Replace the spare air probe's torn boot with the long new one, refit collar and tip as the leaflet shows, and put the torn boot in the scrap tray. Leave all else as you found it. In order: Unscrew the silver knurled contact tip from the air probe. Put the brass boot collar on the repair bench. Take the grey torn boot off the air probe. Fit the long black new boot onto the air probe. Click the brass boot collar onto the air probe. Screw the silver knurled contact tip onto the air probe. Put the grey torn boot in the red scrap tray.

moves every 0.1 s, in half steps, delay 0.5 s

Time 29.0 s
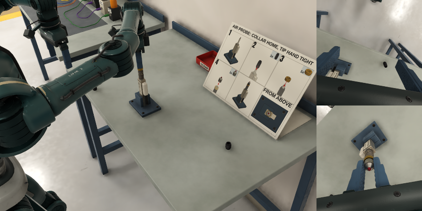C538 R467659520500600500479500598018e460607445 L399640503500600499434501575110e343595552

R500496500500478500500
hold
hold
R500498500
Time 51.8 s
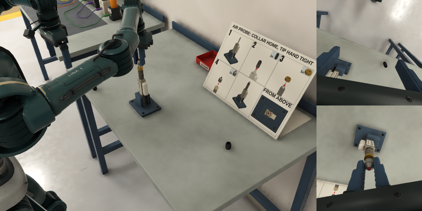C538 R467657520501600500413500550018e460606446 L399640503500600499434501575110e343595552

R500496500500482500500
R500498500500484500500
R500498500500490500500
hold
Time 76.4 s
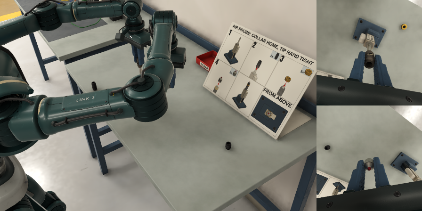C538 R494647467500600500403500524018e482602394 L467656520500600499434501575018e392605523

L500494500
L500494500
L500494500
L500494500
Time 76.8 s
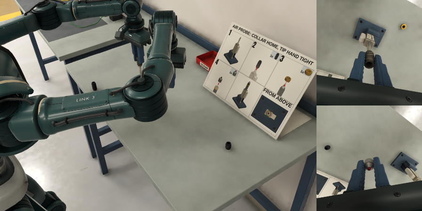C538 R494647467500600500403500524018e482602394 L467655520500600499434501575018e392604523

L500494500
L500494500
hold
hold
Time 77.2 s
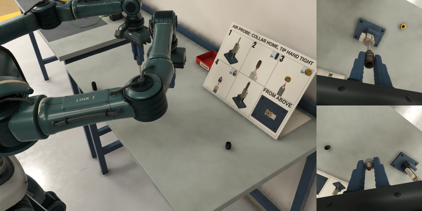C538 R494647467500600500403500524018e482602394 L467653520500600499434501575018e392604523

hold
L495500506
L487500513
L478500523e478494526
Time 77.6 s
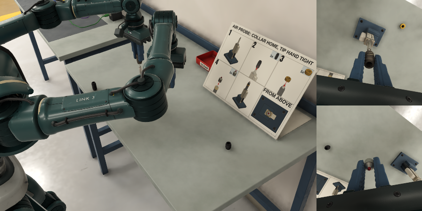C538 R494647467500600500403500524018e482602394 L467652520500600499434501575018e392603523

L472498531e470494533
L468498536e468496536
R500498500 L465500539
L463506542
L460514545
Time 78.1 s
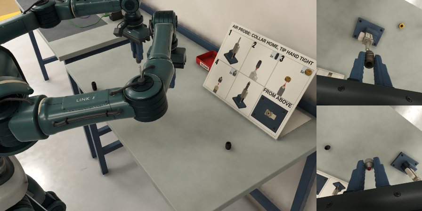C538 R494647467500600500403500524018e482602394 L465652522500600499434501575018e391603524

L456526550
L451538553
L448548553
L448554553e449518533
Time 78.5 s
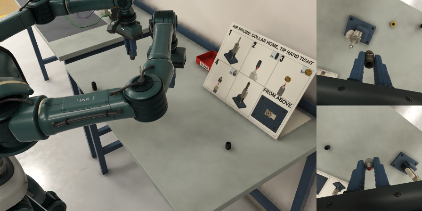C538 R494647467500600500403500524018e482602394 L458652529500600499434501575018e384602532

L451558550
L457558545
L465560536
L473560527
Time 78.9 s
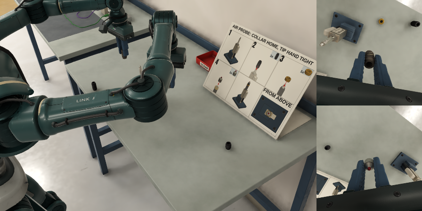C538 R494647467500600500403500524018e482603394 L449657540500600499434501575018e374606541

L482558519
L489560514
L492564509
L492568506
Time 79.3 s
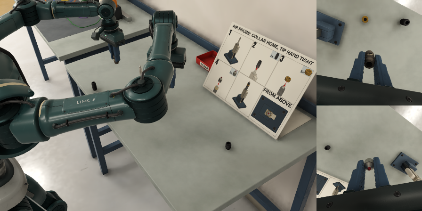C538 R494647467500600500403500524018e482603394 L438669551500600499434501575018e364611547

L493566505e504526495
L495560506e505522494
L497548503
L497540503
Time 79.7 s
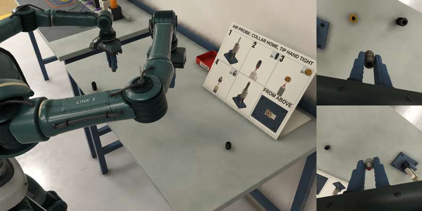C538 R494647467500600500403500524018e482603394 L434683555500600499434501575018e360617548

L499526502
L500516500
L500512500
L500510500
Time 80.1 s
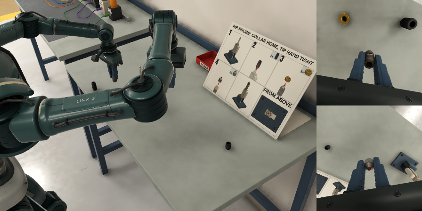C538 R494647467500600500403500524018e482603394 L432697557500600499434501575018e361623547

L500508500
hold
L500502500
hold
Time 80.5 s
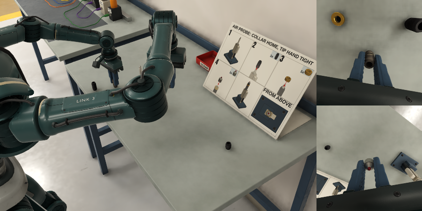C538 R494647467500600500403500524018e482603394 L432703557500600499434501575018e361627546

hold
L500502500500500500518
hold
hold
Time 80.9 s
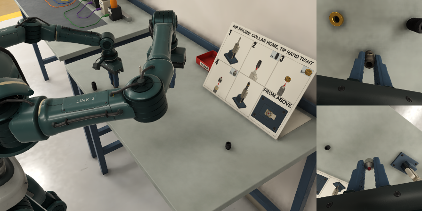C538 R494647467500600500403500524018e482603394 L432705557500600499434501575018e361628546

hold
hold
hold
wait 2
L500486500
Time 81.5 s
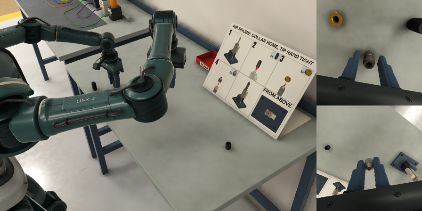C538 R494647467500600500403500524018e482603394 L432705557500600499434501575036e362628546

L500474500
L500466500
L497464500
L482468500
L460476498
L442482498e444478524
L436488499e438482522
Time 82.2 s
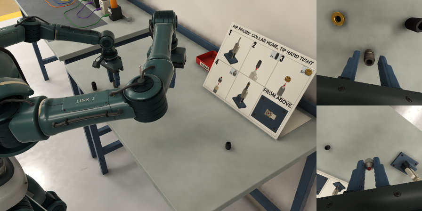C538 R494647467500600500403500524018e482603394 L432702557500600499434501575036e361626547

L442498498
L450506498
L456512497
L460514498
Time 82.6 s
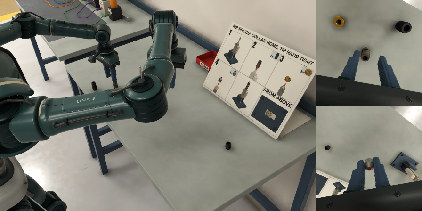C538 R494647467500600500403500524018e482603394 L428696557500600499434501575036e355623549

L470512499
L480508499
L490504500
L496502499
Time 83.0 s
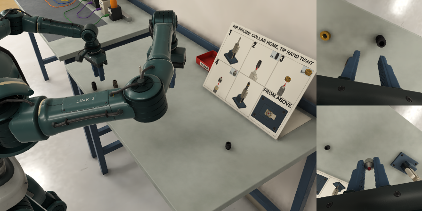C538 R494647467500600500403500524018e482603394 L415695556500600499434501575036e343621553

hold
hold
L502508501
L502516501500500500497
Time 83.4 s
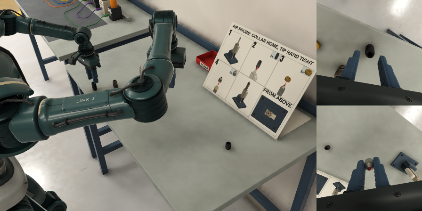C538 R494647467500600500403500524018e482603394 L408697556500600499434501575036e336621554

L503524500
L501528498
L500526500
L500520500
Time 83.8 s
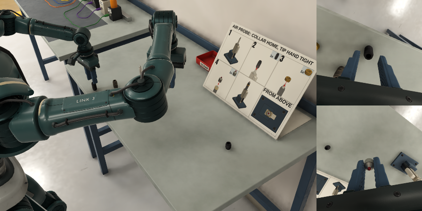C538 R494647467500600500403500524018e482603394 L408697556500600499434501575036e336621554

L500510500
L500502500500500500497
hold
hold
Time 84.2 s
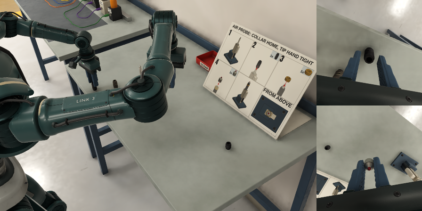C538 R494647467500600500403500524018e482603394 L408702556500600499434501575033e337624553

hold
hold
L500500500500500500470
hold
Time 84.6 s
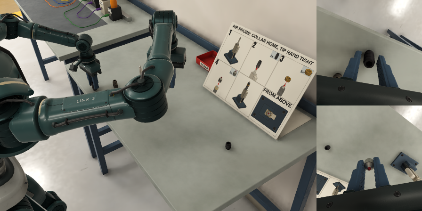C538 R494647467500600500403500524018e482603394 L408705556500600499434501575030e338625553

hold
hold
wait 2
L500492500
L500482500
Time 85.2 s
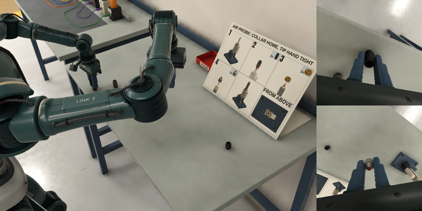C538 R494647467500600500403500524018e482603394 L408705556500600499434501575019e338625553

L500470500
L501462498e495478503
L504454498e495474503
L509446495e500476503
L518436491e509472502
L524426486
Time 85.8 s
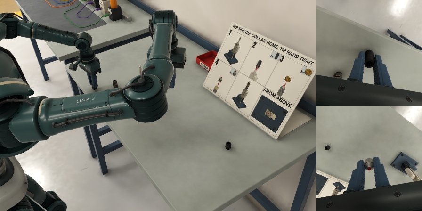C538 R494647467500600500403500524018e482603394 L408703556500600499434501575018e337624553

L530420483
L534418481
L538420479
L539426475
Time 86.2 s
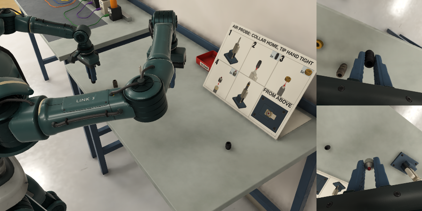C538 R494647467500600500403500524018e482603394 L409693555500600499434501575018e336619554

L542436475
L544446474
L547458471
L554466469e555478481
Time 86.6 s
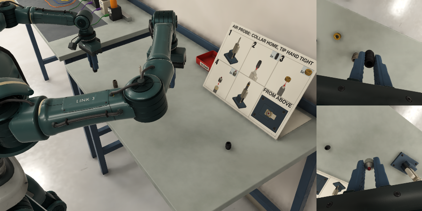C538 R494647467500600500403500524018e482603394 L415676552500600499434501575018e341613554

L563470461e563478474
L570472456e568482468
L574476455
L575476453
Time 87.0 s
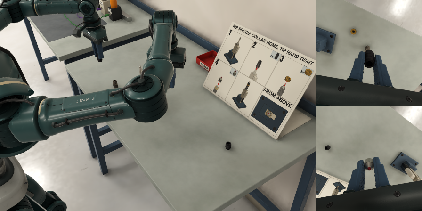C538 R494647467500600500403500524018e482603394 L424661547500600499434501575018e350607552

L574478455
L568482458
L558488465
L548494470
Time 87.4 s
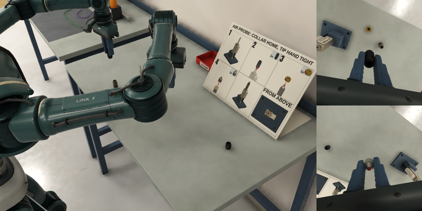C538 R494647467500600500403500524018e482603394 L438654539500600499434501575018e364603546

L539500475
L531506479
L525510482
L523512485
